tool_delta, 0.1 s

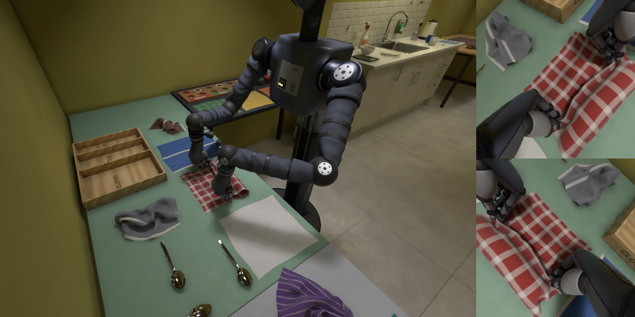R -127 694 849, 48 83 30, -53 54 -65, 0, tips 14 43 125, 21 52 126, 4 49 126, -13 47 122, -28 49 109. L -25 694 687, 47 83 30, 81 -54 21, 0, tips 14 -42 125, 21 -52 126, 4 -51 126, -13 -47 121, -28 -49 109. Base. Camera 732, 1 61 79, 100 -2 0

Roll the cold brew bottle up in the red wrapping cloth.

R500501499500500500500t501510497i500492498m501499499r500502500l500502501 L500499499500500500500t503484494i499511496m500503498r500498501l500499501 B500500500
